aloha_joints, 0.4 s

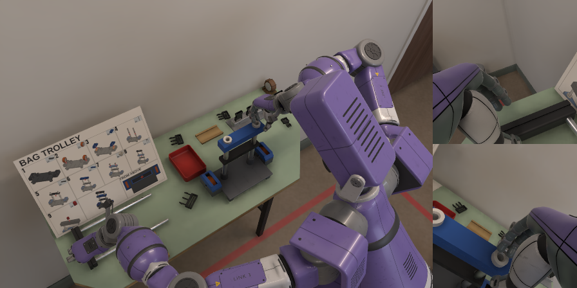R joints 146 45 -96 130 78 -93 98, 449 -124 271, 0 0 -100, 96 -27 0, 34, tips 15 22 124, 24 71 126, 7 71 125, -10 40 66. L joints 100 58 -83 71 41 -64 107, 642 492 68, 34 -6 -94, -28 -96 -4, 45, tips 15 -17 125, 24 -77 126, 6 -77 125, -10 -40 66. Torso joints 410. Base. Camera 59 634 1223, 37 -49 -79, -77 -63 3
[1.750, 1.016, -1.448, 1.240, 0.711, -1.114, 1.867, 0.47, 0.015, -0.017, 0.125, 0.024, -0.077, 0.126, 0.006, -0.077, 0.125, -0.010, -0.040, 0.066, 2.554, 0.789, -1.684, 2.262, 1.357, -1.631, 1.710, 0.36, 0.015, 0.022, 0.124, 0.024, 0.071, 0.126, 0.007, 0.071, 0.125, -0.010, 0.040, 0.066, 0.410, 0.000, 0.000, 0.000]

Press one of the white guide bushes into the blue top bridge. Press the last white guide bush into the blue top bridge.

[1.750, 1.015, -1.448, 1.238, 0.711, -1.113, 1.867, 0.47, 0.015, -0.017, 0.125, 0.024, -0.077, 0.126, 0.006, -0.076, 0.126, -0.010, -0.040, 0.066, 2.537, 0.792, -1.694, 2.274, 1.334, -1.625, 1.723, 0.36, 0.014, 0.022, 0.124, 0.024, 0.072, 0.126, 0.007, 0.071, 0.125, -0.010, 0.040, 0.065, 0.410, 0.000, 0.000, 0.000]
